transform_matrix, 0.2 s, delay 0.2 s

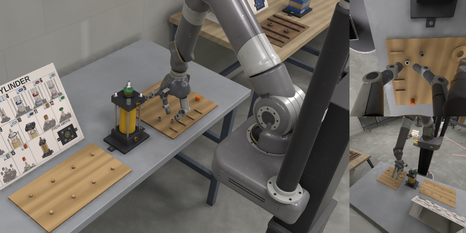R 523 -157 54, 2 0 -100, 100 -8 2, 25, tips 0 -25 176, 30 125 157, 0 23 178, -30 125 157. Base. Camera -253 967 1101, 44 -65 -62, -78 -62 10
matrix: 0.077 0.997 0.023 0.523 0.997 -0.077 -0.001 -0.157 0.000 0.023 -1.000 0.054; gripper: 0.025; thumb: 0.000 -0.025 0.176; index: 0.030 0.125 0.157; middle: 0.000 0.023 0.178; ring: -0.030 0.125 0.157
base: 0.000 0.000 0.000

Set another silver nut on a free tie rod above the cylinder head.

matrix: 0.077 0.997 0.025 0.524 0.997 -0.077 -0.002 -0.159 0.000 0.025 -1.000 0.045; middle: 0.000 0.022 0.178
